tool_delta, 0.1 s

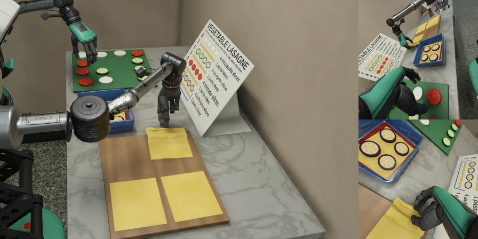R -2 724 1016, 9 88 -46, -18 47 86, 27, tips 15 26 124, 24 68 125, 6 68 125, -10 40 66, -21 39 59. L -333 648 1307, 1 100 -1, -79 1 61, 61, tips 15 -8 124, 24 -85 125, 6 -85 125, -10 -40 66, -21 -40 59. Base. Camera 771, 4 57 82, 100 -6 0

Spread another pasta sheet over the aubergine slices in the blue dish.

R500501502504500501501t500500500i500500500m500500500r500500500l500500500 L500500500500500500501t500501500i500500500m500500500r500500500l499500499 B500500500
